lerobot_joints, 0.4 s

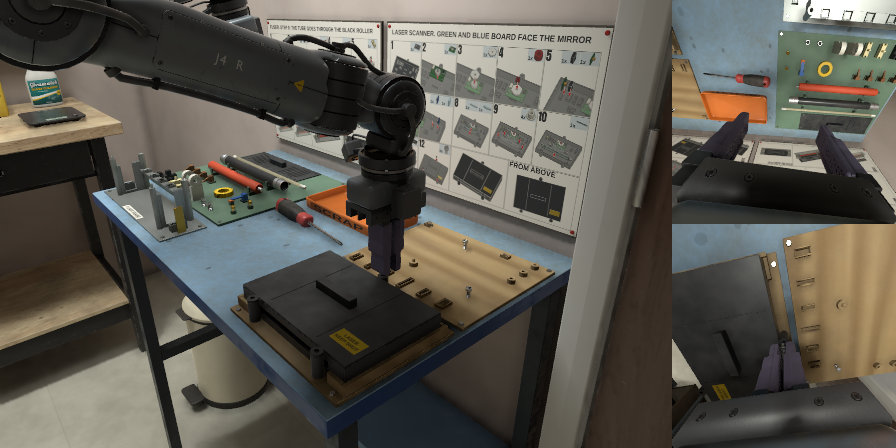R joints -24 -3 2 99 8 -75 80, 266 -252 59, 0 0 -100, 100 -1 0, 8. L joints -22 -1 -4 125 -34 -93 31, 323 170 235, 19 -2 -98, 12 99 0, 94. Torso joints 728. Base. Camera -147 -679 385, 56 72 -41, 78 -62 -3
{"right_j1.pos": -24.4, "right_j2.pos": -3.2, "right_j3.pos": 1.7, "right_j4.pos": 99.1, "right_j5.pos": 8.5, "right_j6.pos": -74.7, "right_j7.pos": 79.5, "right_grip.pos": 9, "left_j1.pos": -21.9, "left_j2.pos": -0.6, "left_j3.pos": -4.4, "left_j4.pos": 125.2, "left_j5.pos": -34.4, "left_j6.pos": -92.9, "left_j7.pos": 30.9, "left_grip.pos": 100, "t1.pos": 727.8, "forward.pos": 0.0, "left.pos": 0.0, "turn_left.pos": 0.0}

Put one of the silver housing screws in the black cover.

{"right_j1.pos": -23.8, "right_j2.pos": -3.1, "right_j3.pos": 2.1, "right_j4.pos": 97.1, "right_j5.pos": 6.9, "right_j6.pos": -73.2, "right_j7.pos": 80.8, "right_grip.pos": 8, "left_j1.pos": -21.9, "left_j2.pos": -0.5, "left_j3.pos": -4.5, "left_j4.pos": 125.1, "left_j5.pos": -34.4, "left_j6.pos": -92.8, "left_j7.pos": 31.0, "left_grip.pos": 100, "t1.pos": 728.2, "forward.pos": 0.0, "left.pos": 0.0, "turn_left.pos": 0.0}
